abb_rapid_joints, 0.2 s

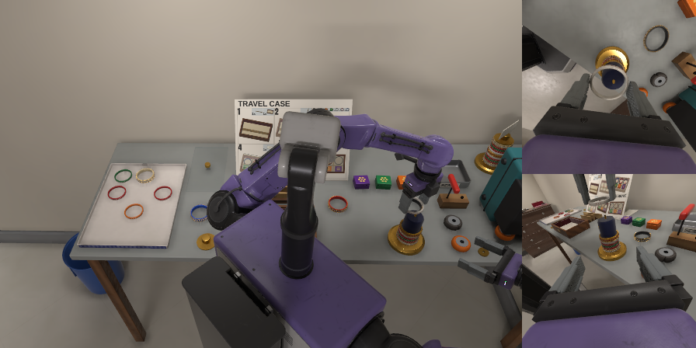R joints 82 45 73 60 152 91 -138, 583 -179 877, -8 98 -21, 100 8 0, 94. L joints 135 -13 25 70 12 -77 -51, 558 15 941, -1 1 -100, 97 -23 -1, 68. Torso joints 671. Base. Camera -271 -296 1858, 44 55 -71, 76 -65 -2
T_ROB_R: MoveAbsJ [81.9,44.8,72.9,59.6,152.0,91.4,-137.8], vmax, fine, tool0;
T_ROB_R: g_MoveTo 94.0;
T_ROB_L: MoveAbsJ [135.2,-13.0,24.9,69.9,11.8,-77.3,-50.6], vmax, fine, tool0;
T_ROB_L: g_MoveTo 67.6;
Set_torso [670.9];
Set_base [0.0,0.0,0.0];

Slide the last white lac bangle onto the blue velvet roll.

T_ROB_R: MoveAbsJ [81.9,44.8,72.9,59.7,152.0,91.4,-137.8], vmax, fine, tool0;
T_ROB_L: MoveAbsJ [129.6,-13.1,27.3,66.4,6.3,-75.5,-49.8], vmax, fine, tool0;
T_ROB_L: g_MoveTo 66.4;
Set_base [0.1,0.0,0.0];
